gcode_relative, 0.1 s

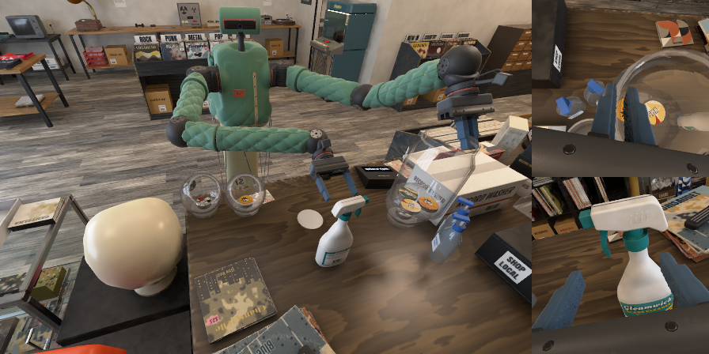R 1062 74 227, 95 -1 -31, -1 -100 0, 80. L 1145 351 399, 66 -8 -75, -18 -98 -5, 10. Camera 1498 -296 717, -74 23 -63, 29 96 1

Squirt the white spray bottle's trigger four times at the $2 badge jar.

T1 G91 G1 X-0.4 Y-0.3 Z0.5
T2 G91 G1 X0.3 Y-1.3 Z-0.1 A0.0 B0.0 C0.0 S0.0
